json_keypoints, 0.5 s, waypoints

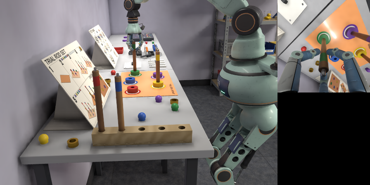R 504 -313 162, 1 1 -100, -35 94 0, 20, tips 0 -19 144, 15 9 144, -15 9 144. Base. Camera 470 1145 433, 1 -94 -35, -100 0 -4
{"arm": {"points": [502.7, -313.6, 282.2, 510.5, -331.6, 162.2, 496.5, -293.9, 162.3], "thumb": [0.0, -19.5, 144.3], "index": [14.6, 8.7, 144.3], "middle": [-15.3, 8.9, 144.4]}, "base": [0.0, 0.0, 0.000]}

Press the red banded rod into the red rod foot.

{"arm": {"points": [502.7, -313.9, 282.0, 513.4, -339.6, 161.8, 493.6, -286.4, 162.1], "thumb": [0.0, -26.6, 146.4], "index": [23.6, 13.7, 146.3], "middle": [-23.3, 13.9, 146.6]}, "base": [0.1, -0.1, 0.000]}
